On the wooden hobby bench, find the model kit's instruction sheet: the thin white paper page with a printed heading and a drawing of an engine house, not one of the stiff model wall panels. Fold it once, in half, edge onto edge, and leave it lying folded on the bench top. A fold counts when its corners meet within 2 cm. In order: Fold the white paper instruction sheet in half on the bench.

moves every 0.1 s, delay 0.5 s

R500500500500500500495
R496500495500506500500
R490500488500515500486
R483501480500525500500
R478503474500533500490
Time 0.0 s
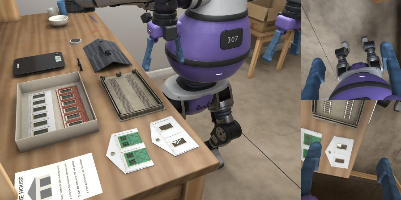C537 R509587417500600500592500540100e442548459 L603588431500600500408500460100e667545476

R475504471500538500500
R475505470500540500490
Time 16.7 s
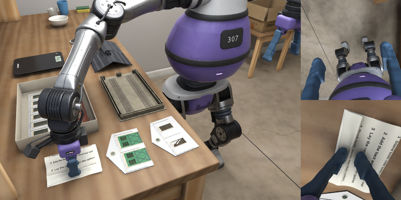C537 R448633357494600501461497592017e465556432 L603587431500600500408500460100e667545476

hold
hold
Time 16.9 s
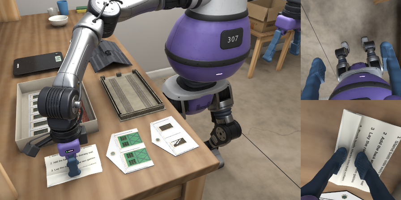C537 R448633357495600499462499592017e463555434 L603588431500600500408500460100e667545476

hold
hold
hold
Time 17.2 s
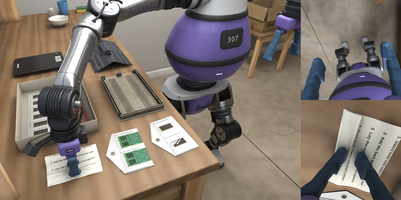C537 R448633357495600499462499592017e463555434 L603588431500600500408500460100e667545476

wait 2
R498504503503500501506
R497504505505500502519
R497503507505500502500
R497504507504500502526
R496504508
R497505508501499501514
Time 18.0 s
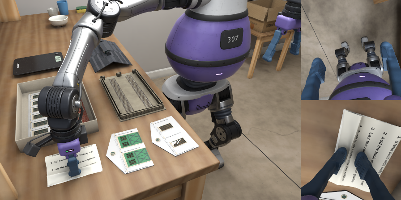C537 R448633358495600499462499592017e463555434 L603588431500600500408500460100e667545476

R496506509500500500500
R497506507498500499500
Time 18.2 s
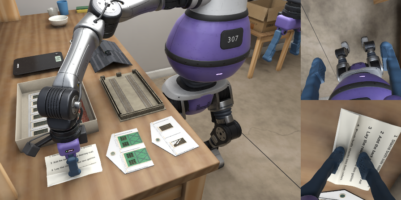C537 R447632359493600503462495592034e464556433 L603588431500600500408500460100e667545476

R497506505497500499500
R498505503496500498500
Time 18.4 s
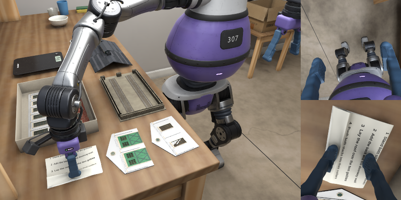C537 R446632360493600504462493592051e464555433 L603587431500600500408500460100e667545476

R498498503
R498489502500499500500
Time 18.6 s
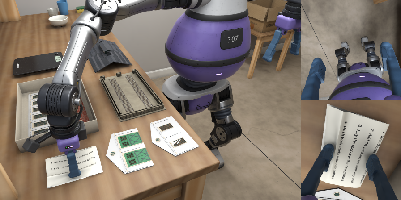C537 R446632361492600504462493592061e462554435 L603588431500600500408500460100e667545476

R499481501501494501500
R500477503501486500505
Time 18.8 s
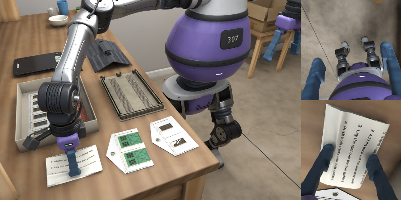C537 R446632363494600500462497592062e459554437 L603588431500600500408500460100e667545476

R499482505502473500500
R496489508503461500509
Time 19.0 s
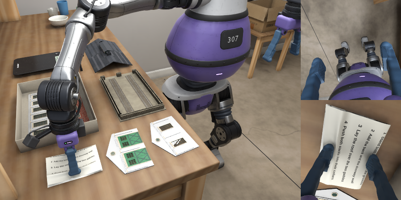C537 R445632363496600497462501592062e456554440 L603588431500600500408500460100e667545476

R496496509503454499500
R496501509502452499505
